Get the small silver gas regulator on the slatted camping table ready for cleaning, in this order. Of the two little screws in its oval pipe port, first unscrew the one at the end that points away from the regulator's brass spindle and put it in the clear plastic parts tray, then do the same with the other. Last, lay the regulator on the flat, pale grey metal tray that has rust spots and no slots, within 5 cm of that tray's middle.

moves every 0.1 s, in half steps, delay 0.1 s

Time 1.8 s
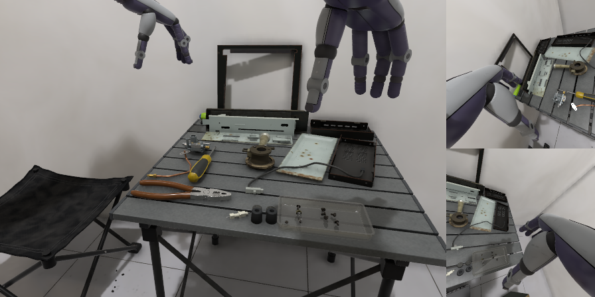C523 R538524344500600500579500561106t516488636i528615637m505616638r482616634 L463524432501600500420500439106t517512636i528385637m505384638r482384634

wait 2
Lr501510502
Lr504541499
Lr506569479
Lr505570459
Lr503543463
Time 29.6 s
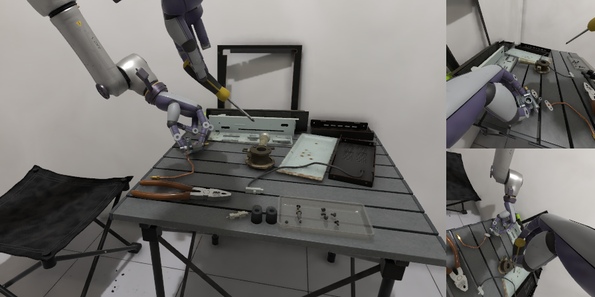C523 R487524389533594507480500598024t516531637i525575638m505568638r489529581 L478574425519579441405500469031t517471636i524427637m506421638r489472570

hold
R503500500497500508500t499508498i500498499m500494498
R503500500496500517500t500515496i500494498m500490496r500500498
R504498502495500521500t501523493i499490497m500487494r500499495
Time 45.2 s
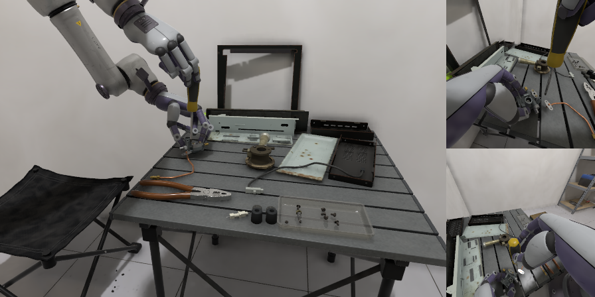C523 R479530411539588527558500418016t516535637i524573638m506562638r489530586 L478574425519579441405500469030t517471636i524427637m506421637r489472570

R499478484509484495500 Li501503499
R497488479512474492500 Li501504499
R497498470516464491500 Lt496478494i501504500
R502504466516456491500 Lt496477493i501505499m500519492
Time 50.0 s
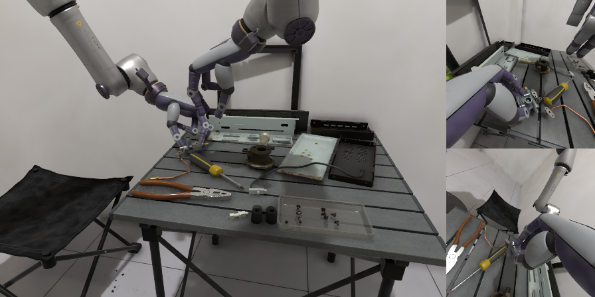C523 R492545397496599514410490543018t516535637i524569638m506569638r489531588 L478574425519579441405500469030t517471636i524427637m506421637r489472570

R500502500500506500500 Li501505499
R500504500500514500500 Li501505499
R497508500499524499500t501499500i500501500m500501500 Li501505499
R496510501500534497500 Li501505499
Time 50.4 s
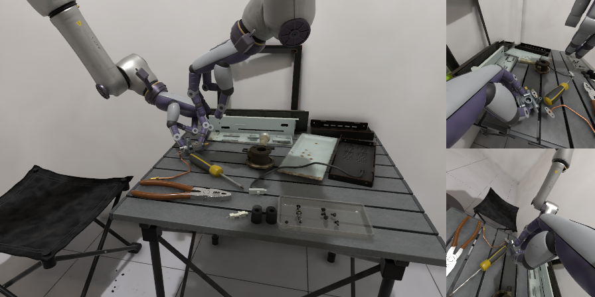C523 R492545397497599514413490549018t516535637i524569638m505569638r489531588 L478574425519579441405500469030t517471636i524427637m506421637r489472570

R496512501499538496500t500498500i500502500m500502500 Li501505499
R497510500499536496500 Li501505499
R496508498499530496500t500498500m500502500 Li501505499
R497510497497524497500i500501500 Li501505499
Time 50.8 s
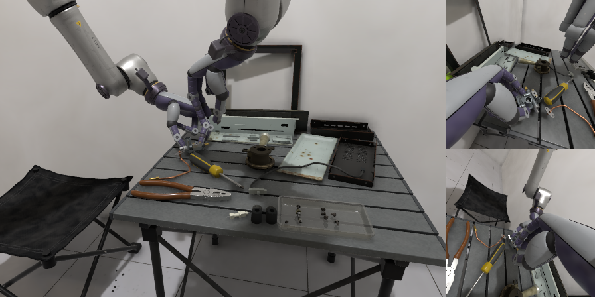C523 R491548398503599514430493571021t516533637i524571638m505570638r489531588 L478574425519579441405500469030t517471636i524427637m506421637r489472570

R497508500497522497500i500501500 Li501505499
R497506500497522497500 Li501505499
R496506501499520496500t500499500i500501500m500501500 Li501505499
R497506503500522497500 Li501505499
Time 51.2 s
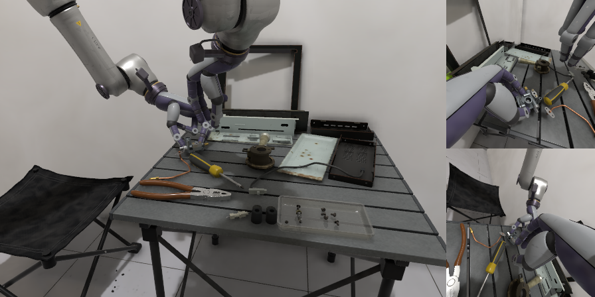C523 R491549397507599511443495582023t516532637i524572638m506572638r489531588 L478574425519579441405500469030t517471636i524427637m505421637r489472570

R497508503499524499500t500498500i500502500m500501500 Li501505499
R497508500497526497500i500501500 Li501505499
R496508501499528496500t500498500i500502500m500502500 Li501505499
R497510503499530496500 Li501505499
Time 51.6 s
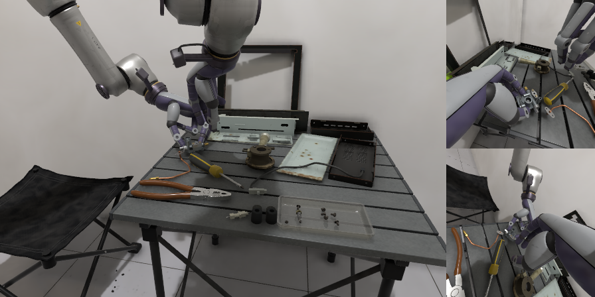C523 R490551397510599509459496591026t516530637i524573638m506573638r489531588 L478574425519579441405500469030t517471636i524427637m506421637r489472570

R497510503496532496500t500498500i500502500 Li501505499
R496510504496534496500 Li501505499
R496510504499538496500t500498500i500502500m500502500 Li501505499
R496512504499542496500 Li501505499
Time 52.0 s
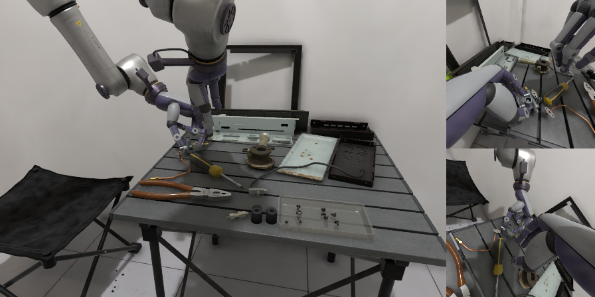C523 R489554397514599504482498598030t516528637i525575638m505574638r489531588 L478574425519579441405500469030t517471636i524427637m506421637r489472570

R496514504497544494500t500498500i500502500m500503500 Li501505499
R496514504497546494500 Li501505499
R496516504496548496500t501497500i500502500m500502500 Li501505499
R497516503496550496500 Li501505499
